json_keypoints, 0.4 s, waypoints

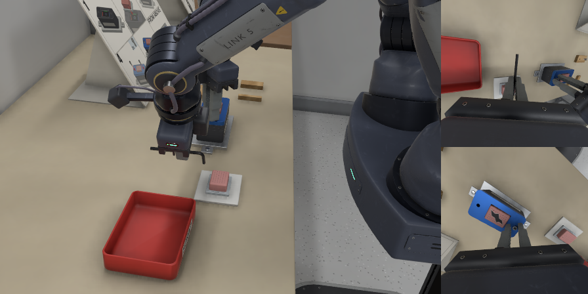R 464 -45 72, 0 0 -100, -61 79 0, 15. L 490 131 88, 1 -42 -91, 0 -91 42, 4. Base. Camera 376 771 521, 6 -84 -54, -99 -12 6
{"right": {"points": [463.6, -44.3, 192.2, 474.4, -58.5, 72.3, 453.2, -31.2, 72.1]}, "left": {"points": [488.9, 181.2, 196.7, 490.2, 119.9, 92.8, 490.3, 141.5, 82.8]}, "base": [0.0, 0.0, 0.000]}

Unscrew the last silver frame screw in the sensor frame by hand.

{"right": {"points": [464.4, -44.5, 192.6, 472.5, -56.5, 72.5, 454.6, -33.0, 72.6]}, "left": {"points": [488.8, 181.2, 196.8, 490.2, 121.6, 92.1, 490.2, 139.8, 83.7]}, "base": [0.1, -0.1, 0.000]}
